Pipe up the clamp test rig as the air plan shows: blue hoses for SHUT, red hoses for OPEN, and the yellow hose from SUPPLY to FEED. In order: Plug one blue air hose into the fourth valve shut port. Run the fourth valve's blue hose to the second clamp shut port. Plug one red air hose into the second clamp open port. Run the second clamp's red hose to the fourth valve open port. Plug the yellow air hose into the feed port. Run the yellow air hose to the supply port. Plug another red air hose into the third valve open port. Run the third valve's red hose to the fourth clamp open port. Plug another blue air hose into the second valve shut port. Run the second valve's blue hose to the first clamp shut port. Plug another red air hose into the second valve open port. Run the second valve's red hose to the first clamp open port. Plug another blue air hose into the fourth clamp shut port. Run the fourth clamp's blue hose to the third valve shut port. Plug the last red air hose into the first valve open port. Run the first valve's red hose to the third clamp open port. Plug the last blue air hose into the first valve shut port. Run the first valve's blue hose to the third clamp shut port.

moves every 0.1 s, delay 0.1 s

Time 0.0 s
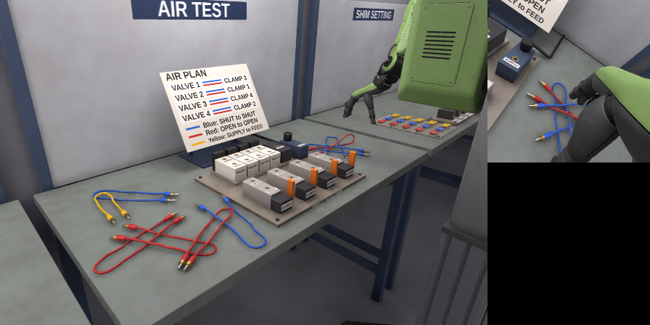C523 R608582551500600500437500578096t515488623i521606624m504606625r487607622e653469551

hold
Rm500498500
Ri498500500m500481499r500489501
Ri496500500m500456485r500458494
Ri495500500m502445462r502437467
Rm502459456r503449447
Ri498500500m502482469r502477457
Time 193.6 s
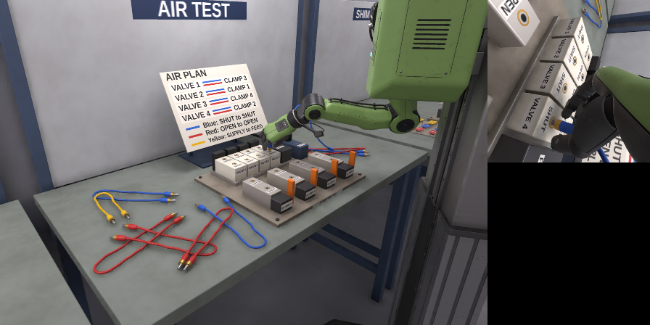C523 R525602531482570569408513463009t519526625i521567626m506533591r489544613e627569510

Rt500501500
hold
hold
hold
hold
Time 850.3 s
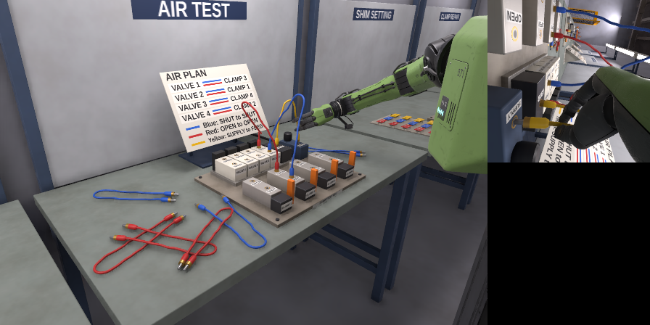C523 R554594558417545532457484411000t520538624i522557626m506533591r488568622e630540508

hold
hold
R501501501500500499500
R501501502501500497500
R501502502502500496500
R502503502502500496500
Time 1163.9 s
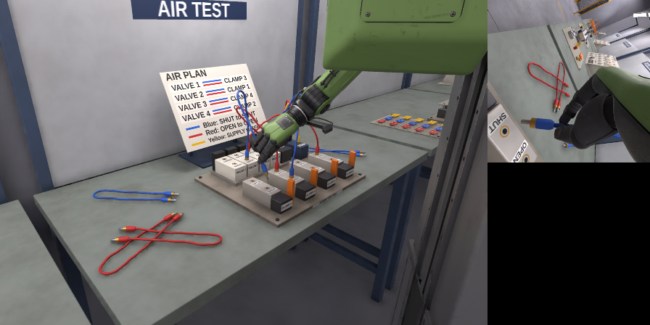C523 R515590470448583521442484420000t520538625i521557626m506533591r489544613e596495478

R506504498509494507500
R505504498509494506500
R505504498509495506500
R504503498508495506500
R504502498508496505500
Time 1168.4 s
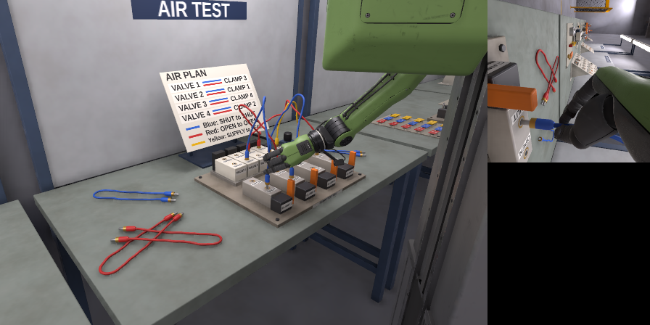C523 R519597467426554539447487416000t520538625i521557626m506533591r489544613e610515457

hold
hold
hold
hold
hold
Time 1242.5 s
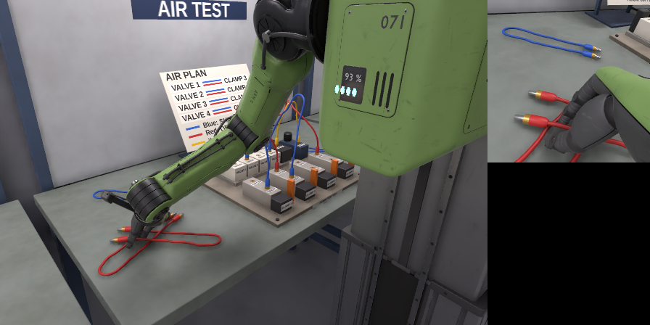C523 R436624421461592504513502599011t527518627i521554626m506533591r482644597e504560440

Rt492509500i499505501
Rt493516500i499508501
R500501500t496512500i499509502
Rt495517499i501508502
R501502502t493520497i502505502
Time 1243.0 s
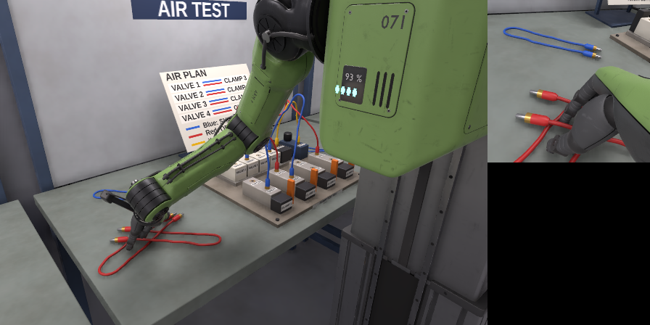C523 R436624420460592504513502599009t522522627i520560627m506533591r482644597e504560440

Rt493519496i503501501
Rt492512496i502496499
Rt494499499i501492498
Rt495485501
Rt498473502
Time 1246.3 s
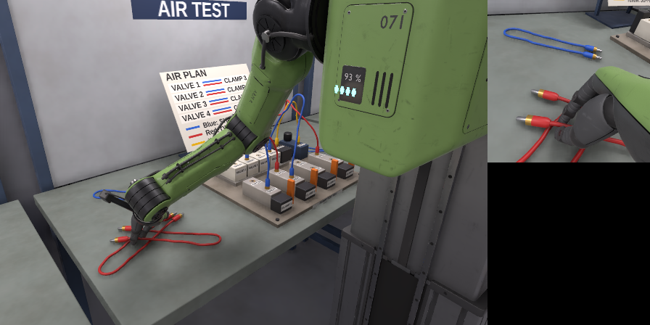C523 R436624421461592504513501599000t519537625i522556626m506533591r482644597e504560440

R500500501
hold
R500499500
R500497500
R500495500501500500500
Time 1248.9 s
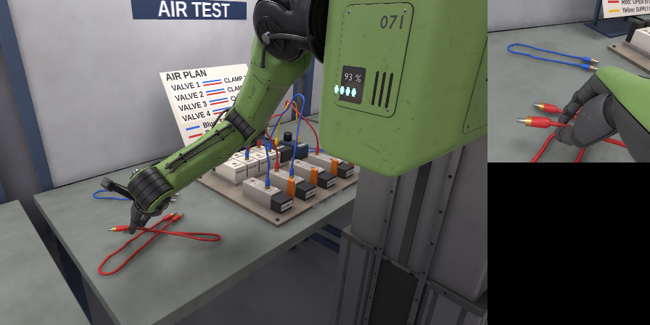C523 R436616421455589506513500599000t519537625i522556626m506533591r482644597e503556444

R501497500497501505500
R501497500497500505500
R501497501497501505500
R501497501498501504500
R501496500498500503500
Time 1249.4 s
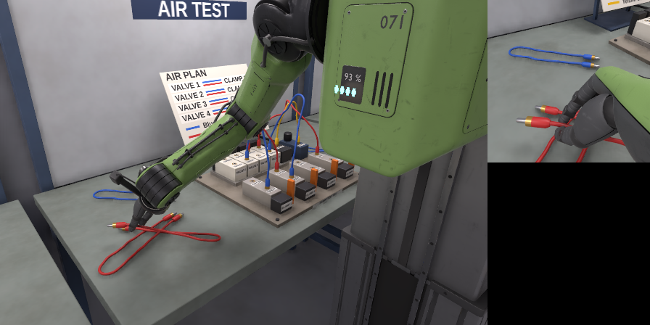C523 R436614421447585502514506599000t519537625i522556626m506533591r482644597e504553447

R500495498499500502500
R499496499500500501500
R499496499
R500496500
R501496500501500500500
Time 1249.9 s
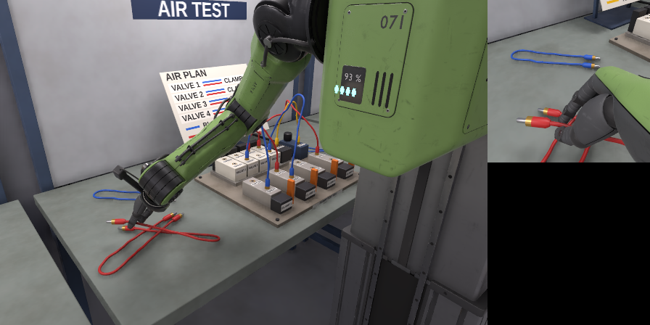C523 R436612421445583501514508599000t519537625i522556626m506533591r482644597e503551449

hold
R500499500
hold
hold
hold
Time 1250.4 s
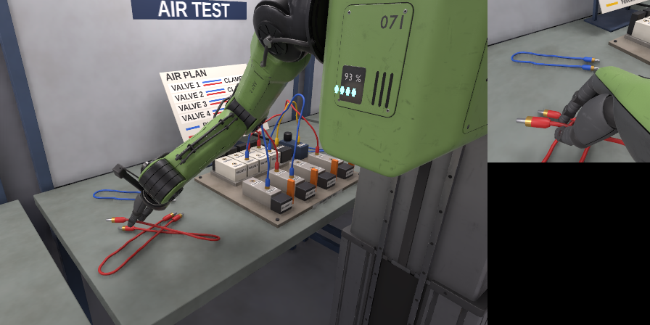C523 R436611421444583502514507599000t519537625i522556626m506533591r482644597e503551449

R497498500500500501500
R493497501500499502500
R489496501500499502500
R486494501501499503500
R484492501501499503500
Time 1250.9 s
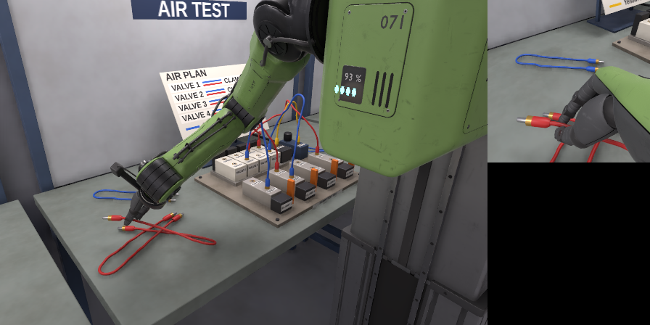C523 R433610421443582501513507599000t519537625i522556626m506533591r482644597e501550449

R483491501501498504500
R484491501501498504500
R486492501501499503500
R489493501500499503500
R491494501
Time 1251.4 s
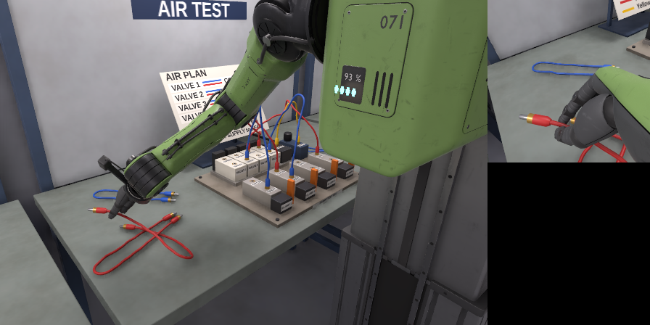C523 R424605422438578501510507599000t519537625i522556626m506533591r482644597e496548449

R492495501501500502500
R493495501
R496497501500499501500
hold
R500500500500500500500
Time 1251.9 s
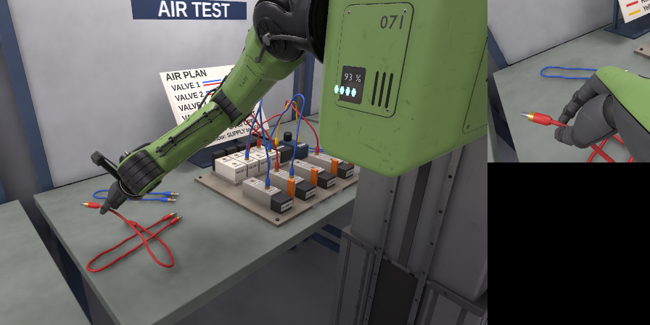C523 R420603422435576501509506599000t519537625i522556626m506533591r482644597e494546449

hold
hold
hold
hold
hold
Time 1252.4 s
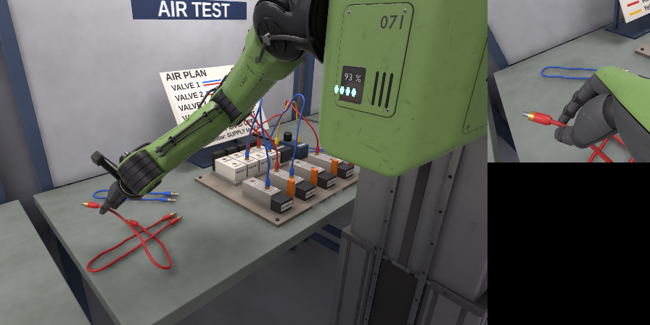C523 R420603422435576501509506599000t519537625i522556626m506533591r482644597e494546449

hold
Rr501494507
Rr503487512
Rr504487512
Rr502486511
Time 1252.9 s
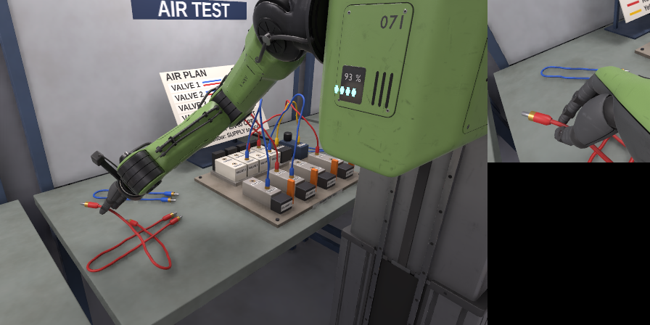C523 R420603422435576501509506599000t519537625i522556626m506533591r483639604e494546449

Rr500485509
Rr499484509
Rr499484507
Rr500483506
Rr501483505
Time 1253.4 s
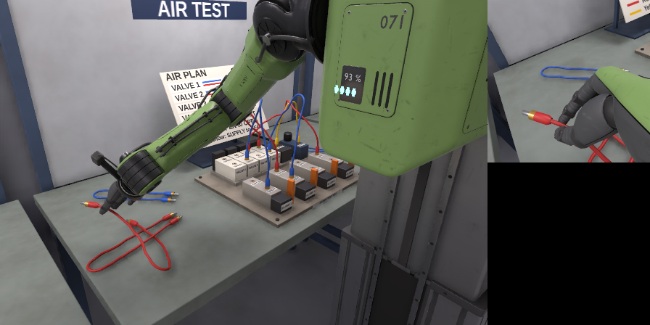C523 R420603422435576501509506599000t519537625i522556626m506533591r485614620e494546449

Rr501483504
Rr502483502
Rr502483501
Rr501486500
Rr501489499
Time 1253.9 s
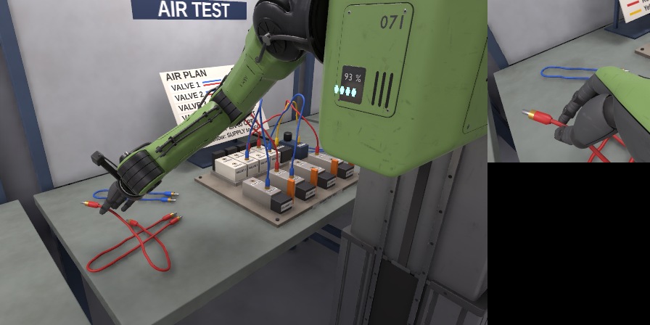C523 R420603422435576501509506599000t519537625i522556626m506533591r487587625e494546449

Rr500493498
Rr500495498
Rr500496498
R500505500r500497498e500505500
R500514500e500514500
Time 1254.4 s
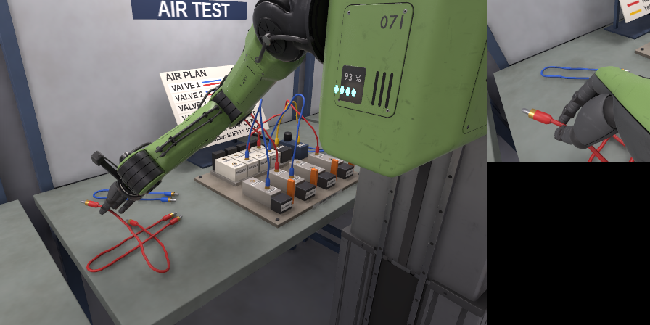C523 R420603422435576501509506599000t519537625i522556626m506533591r487574623e494546449

R500522499e501521500
R500526499e501524499
R500526499e501524499
R501522499e500522500
R501516499e499518501
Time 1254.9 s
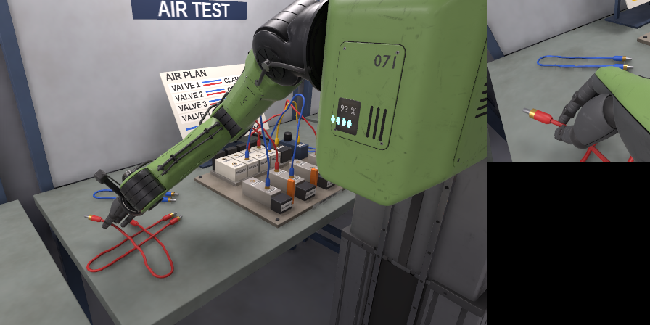C523 R420615422435576500509507599000t519537625i522557626m506533591r487572621e495557449

hold
R500501500
hold
hold
hold
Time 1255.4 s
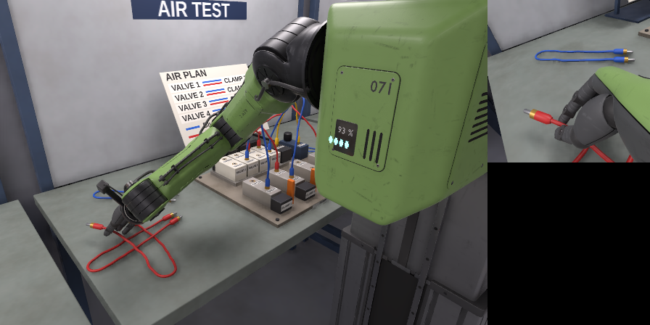C523 R420618422435576501509506599000t519538625i522557627m506533591r487572621e494562449

hold
R499500502500506500500
R498500505501512500500
R498499504501516499500
R499500502501518498500
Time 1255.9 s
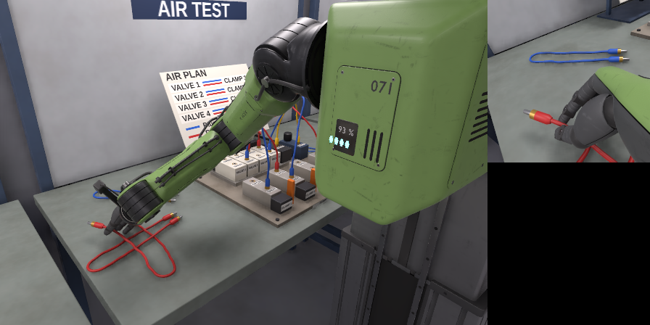C523 R420619424435576507518506598000t519538625i522557627m506533591r487572621e494565447

R501500499500517498500
R502500498500514498500
R502500498500508499500
hold
hold
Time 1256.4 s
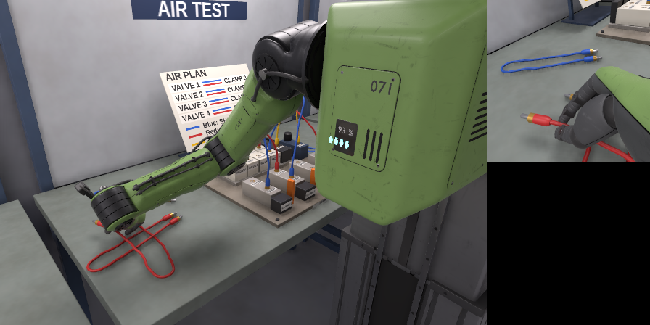C523 R420619424442578524543505590000t519538625i522557626m506533591r487572621e491573437

hold
hold
Rr500493500
Rr500486497
Rr500485495
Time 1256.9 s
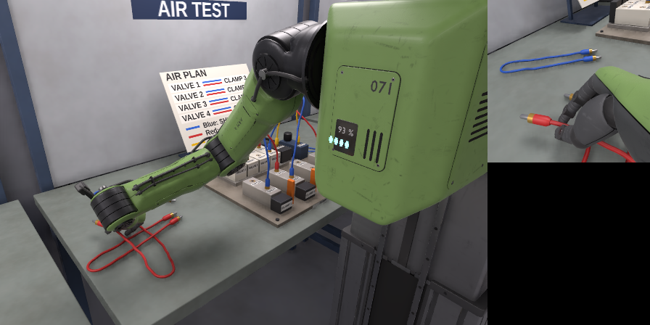C523 R420619424442578524543505590000t519538625i522557626m506533591r487568621e491573437

Rr501485494
Rr502487494
Rr502488495
Rr501491495
hold
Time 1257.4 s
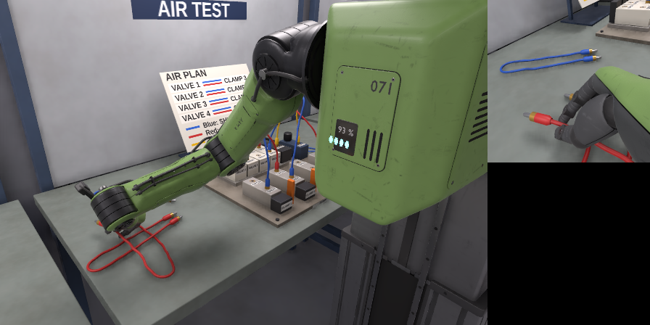C523 R420619424442578524543505590000t519538625i522557627m506533591r489546613e491573437

hold
hold
hold
hold
hold
Rr501494493
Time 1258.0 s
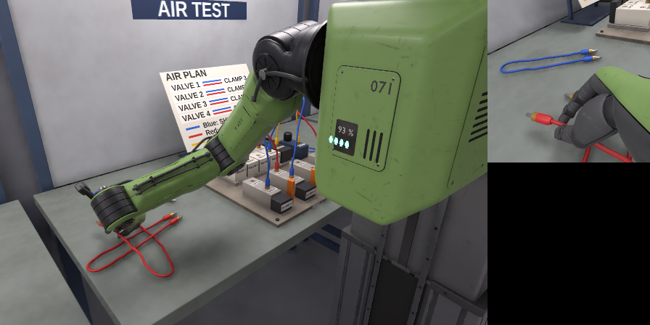C523 R420619424442578524543505590000t520538625i522557627m506533591r489543611e491573437

hold
hold
hold
hold
hold
hold
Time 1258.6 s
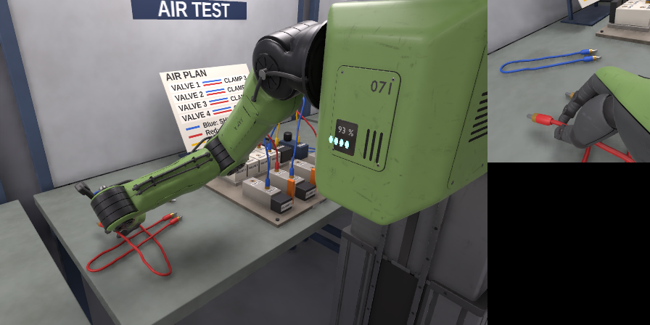C523 R420619424442578524543505590000t520538625i522557627m506533591r490539606e491573437

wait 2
R498499498
R495498496499500500500
R492498493498501501500
R490498492497501502500
R491498492
R492497493498500501500
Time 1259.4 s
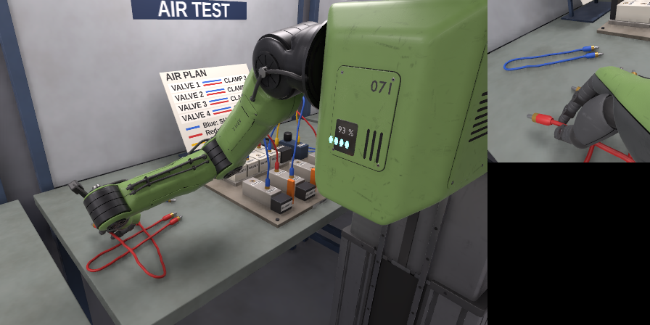C523 R417618421441578522544508590000t520538625i522557627m506533591r490539606e489575434

R493498495498500501500
R494498495498500501500
R496498497
R499499499
hold
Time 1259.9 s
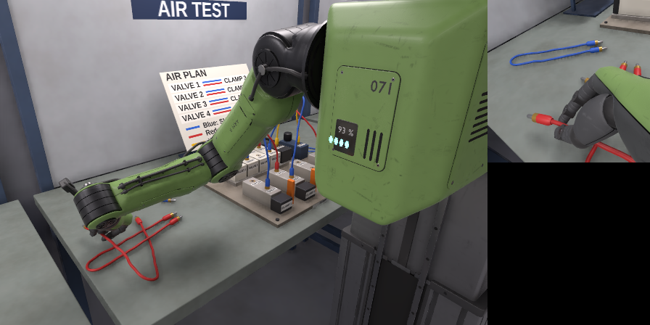C523 R414617419440578520544511589000t520538625i522557627m506533591r490539606e487575432

hold
R500499500
R500495500e500495500
R500487500e500487500
R500479500e500480500
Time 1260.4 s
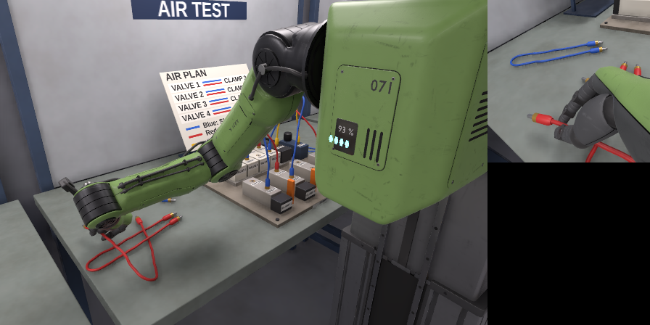C523 R414616419440578520544511589000t520538625i522557627m506533591r490539606e487575432

R500474500e499477500
R500472500e499477501
R500474500e499477501
R500479501e500479500
R501487501e502483499
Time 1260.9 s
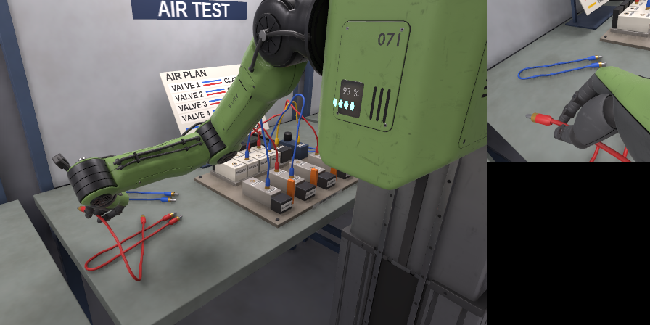C523 R413603418440577520544511589000t520538625i522557627m506533591r490539606e486562432

R501495500
hold
hold
hold
hold
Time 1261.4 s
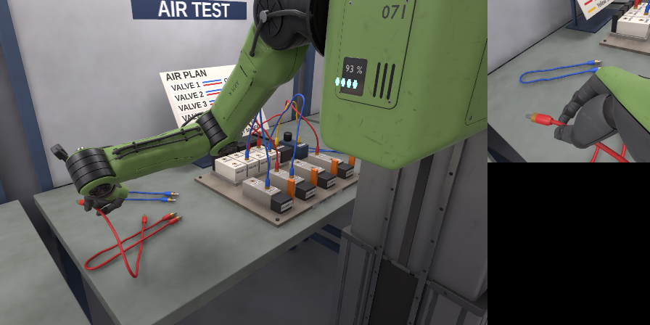C523 R414600419440578520544511589000t520538625i522557627m506533591r490539606e487558432

hold
hold
hold
hold
hold
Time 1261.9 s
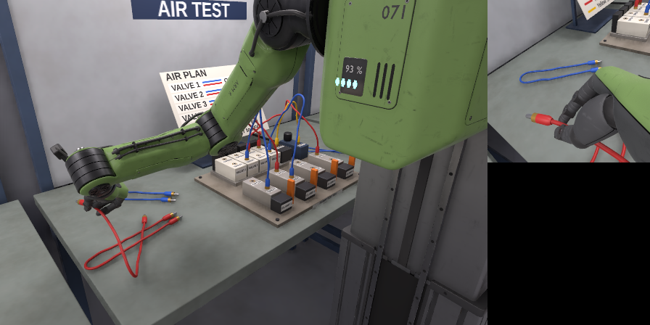C523 R414600419440578520544511589000t520538625i522557627m506533591r490539606e487558432

hold
hold
hold
hold
hold
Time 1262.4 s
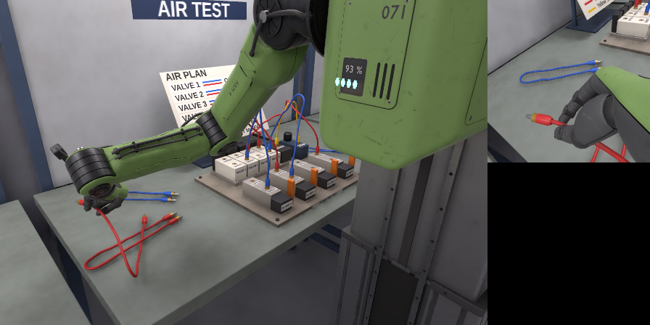C523 R414600419440578520544511589000t520538625i522557627m506533591r490539606e487558432

hold
hold
hold
hold
hold
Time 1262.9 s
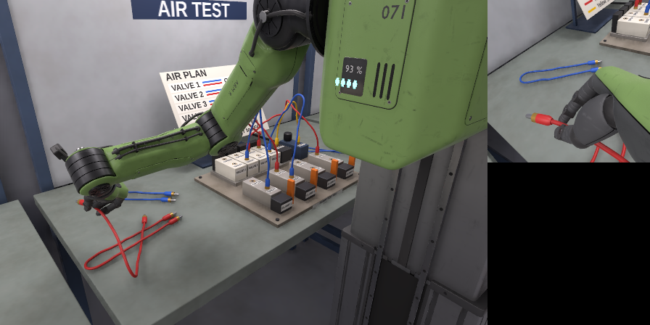C523 R414600419440578520544511589000t520538625i522557627m506533591r490539606e487558432

hold
hold
hold
hold
hold
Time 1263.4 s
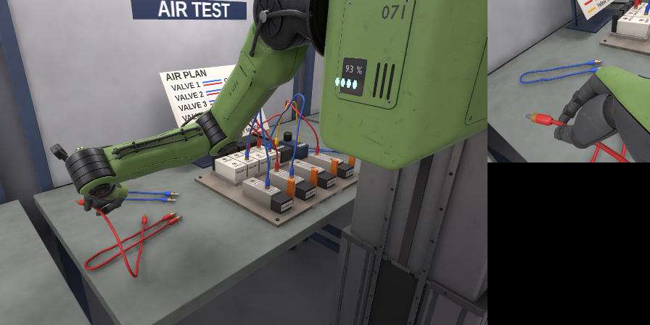C523 R414600419440578520544511589000t520538625i522557627m506533591r490539606e487558432

hold
hold
hold
hold
hold
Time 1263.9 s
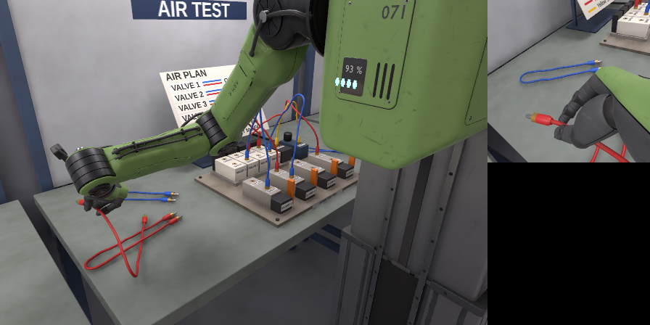C523 R414600419440578520544511589000t520538625i522557627m506533591r490539606e487558432

hold
hold
hold
hold
hold
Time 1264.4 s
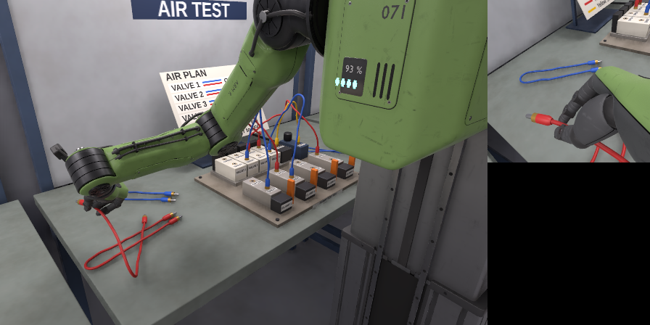C523 R414600419440578520544511589000t520538625i522557627m506533591r490539606e487558432

hold
hold
hold
hold
hold
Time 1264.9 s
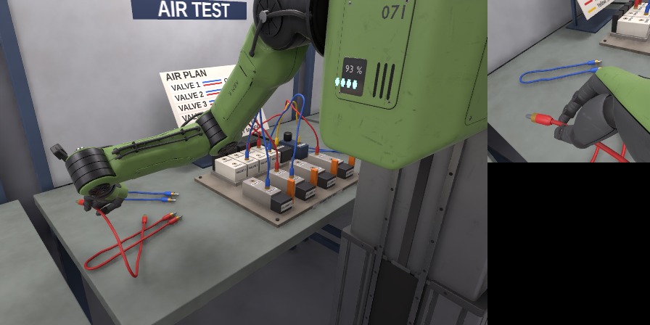C523 R414600419440578520544511589000t520538625i522557627m506533591r490539606e487558432

hold
hold
hold
hold
hold
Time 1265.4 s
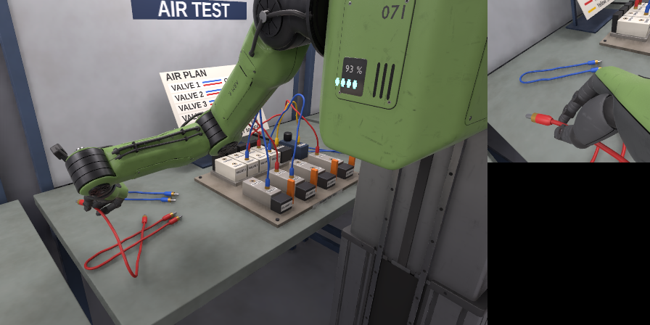C523 R414600419440578520544511589000t520538625i522557627m506533591r490539606e487558432

hold
hold
hold
hold
hold
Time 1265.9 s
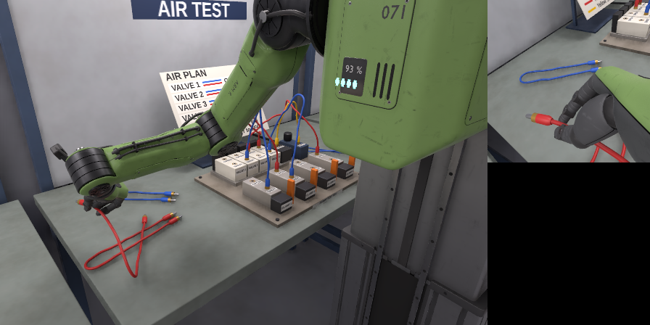C523 R414600419440578520544511589000t520538625i522557627m506533591r490539606e487558432

hold
hold
hold
hold
hold
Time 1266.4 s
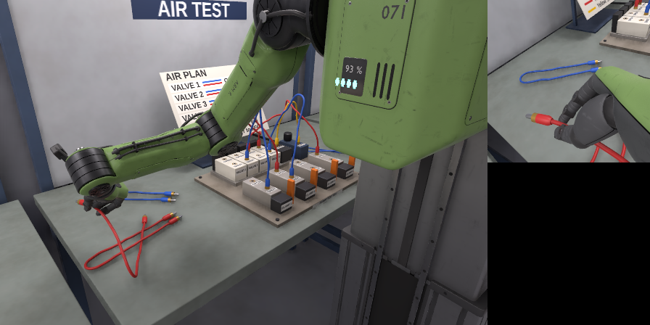C523 R414600419440578520544511589000t520538625i522557627m506533591r490539606e487558432

hold
hold
hold
hold
hold
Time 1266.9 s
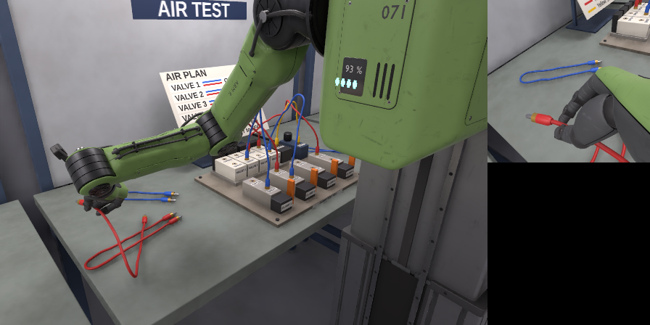C523 R414600419440578520544511589000t520538625i522557627m506533591r490539606e487558432

hold
R500499500
R500494500e500495500
R500486500e500487500
R501479500e500480500
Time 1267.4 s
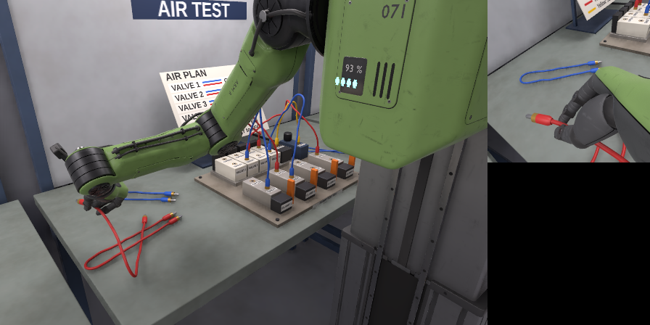C523 R413599419440578520544511589000t520538625i522557627m506533591r490539606e487557432

R501474500e499477501
R501471500e498476501
R500474500e499477500
R500477501e499478500
R500478501e500478500
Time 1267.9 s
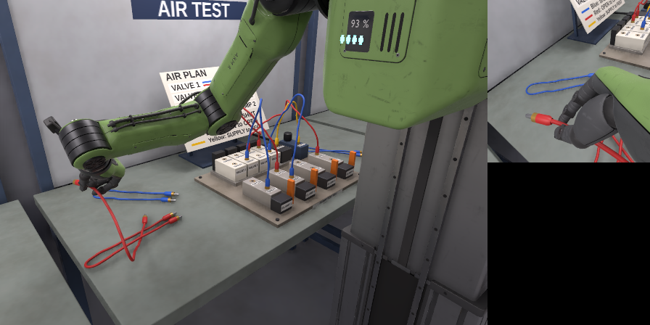C523 R414585418440577520544511589000t520538625i522557627m506533591r490539606e486545432

R500478501e500478500
R501479500e500479500
R501483500e501480499
R500491500
hold
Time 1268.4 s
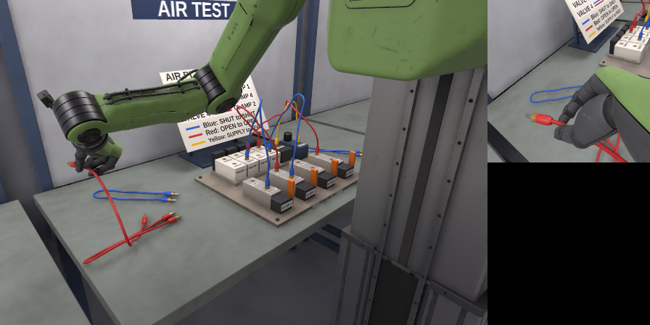C523 R414574419440578520544511589000t520538625i522557627m506533591r490539606e487532432

hold
hold
hold
hold
R501499499
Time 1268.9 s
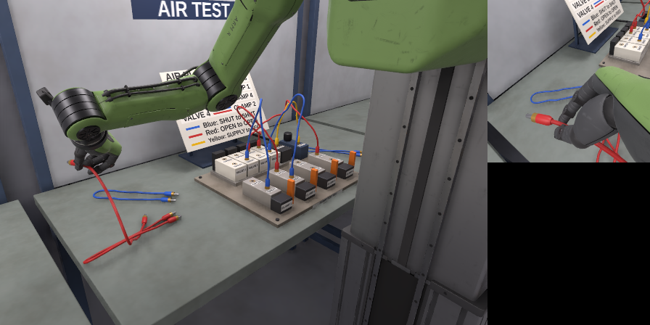C523 R413573419440578520544511589000t520538625i522557627m506533591r490539606e487532432

R503500498500497500500
R505501497500494500500
R507502497500491499500
R508502496500489499500
R509502495500488499500
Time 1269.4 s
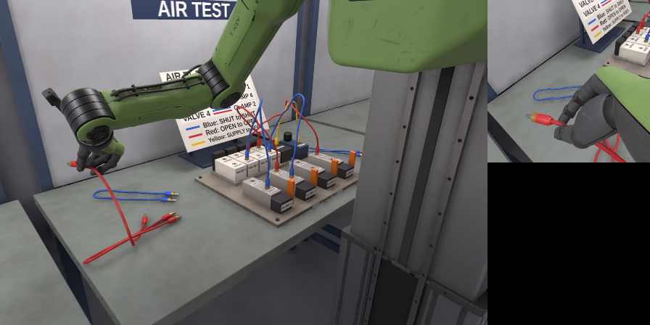C523 R415574417439578515536511593000t520538625i522557627m506533591r490539606e489531435

R509502494500488498500
R509502494500489498500
R509501494500489498500
R510501494500488498500
R510501494500488498500
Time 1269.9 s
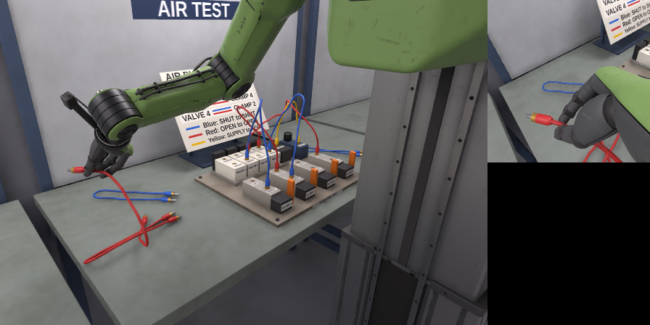C523 R420575414439580502516510598000t520538625i522557627m506533591r490539606e494527441

R509501494500489497500
R509501494501489497500
R509501494500488497500
R510501494500488497500
R510501494501489497500
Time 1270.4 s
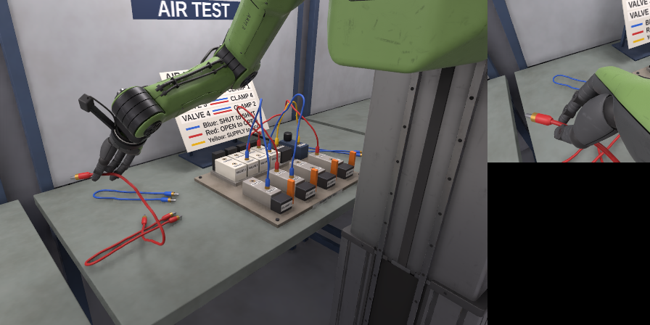C523 R425575411444582490494508599000t520538625i522557627m506533591r490539606e497522448

R510501494501489497500
R510501494501489497500
R509500493501489497500
R509500494501489497500
R510500494501488497500
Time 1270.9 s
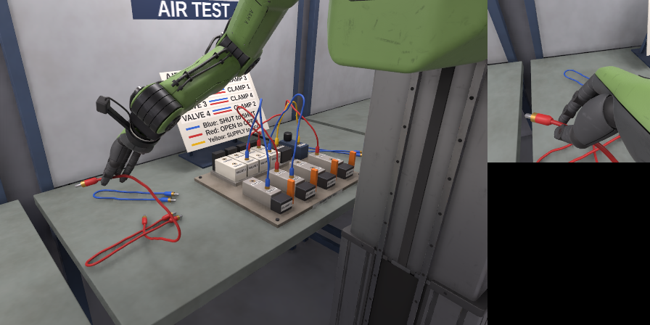C523 R431576407451585480473507596000t520538625i522557627m506533591r490539606e498515453

R510500494502488496500
R509500494502489496500
R509500494502489496500
R509500494502489496500
R509501494502489496500
